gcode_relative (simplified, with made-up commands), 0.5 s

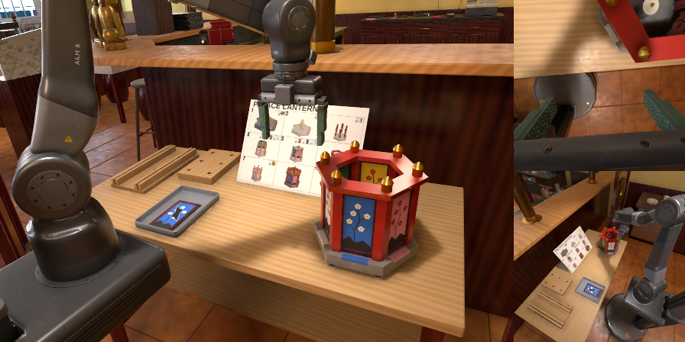R 407 -295 339, 0 0 -100, 11 -99 0, 110. Base. Camera -222 -630 610, 74 51 -44, 54 -84 -7

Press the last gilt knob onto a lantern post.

M2
